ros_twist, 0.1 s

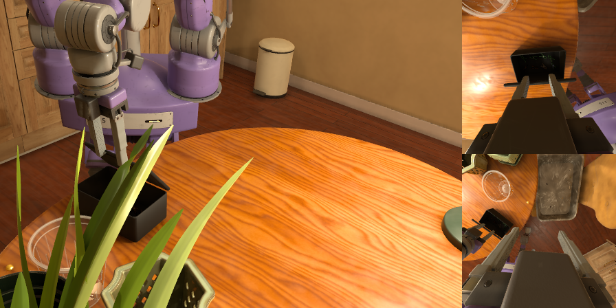R 529 -235 360, 0 0 -100, 0 -100 0, 80. L 431 -3 154, -10 8 -99, -61 -79 0, 40. Camera 1129 85 600, -83 15 -53, 13 99 9

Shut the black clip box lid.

right_twist: {linear: {x: 0.000, y: 0.000, z: 0.000}, angular: {x: 0.00, y: 0.00, z: 0.00}}
right_gripper: {position: 0.080}
left_twist: {linear: {x: 0.082, y: -0.056, z: -0.123}, angular: {x: 0.28, y: 0.34, z: 0.00}}
left_gripper: {position: 0.039}
